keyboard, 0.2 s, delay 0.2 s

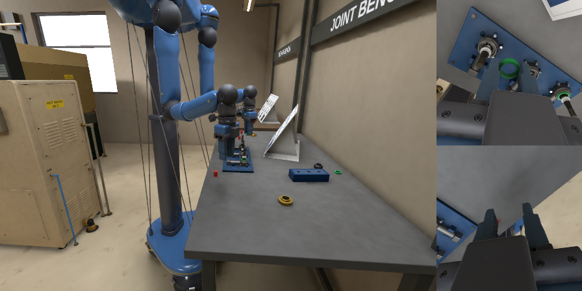R 32 276 720, 0 100 0, -63 0 -78, 38. L 174 290 1125, 0 100 1, 34 1 -94, 29. Base. Camera 424, 0 31 95, 100 0 0

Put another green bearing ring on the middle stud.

L> a13 f1 s28 e5 x29
